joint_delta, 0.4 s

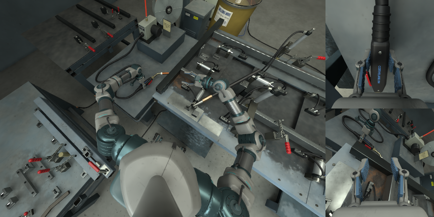R joints 73 23 -63 90 -83 46 -70, 563 108 372, 13 90 -41, 80 15 58, 50. L joints 60 54 -69 62 80 -72 -12, 535 478 56, 0 -8 -100, 28 96 -7, 36. Torso joints 279. Base. Camera 103 32 951, 33 17 -93, 47 -88 0

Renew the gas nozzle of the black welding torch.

R500500500501500500501500 L488463472457461544510464 B500500500
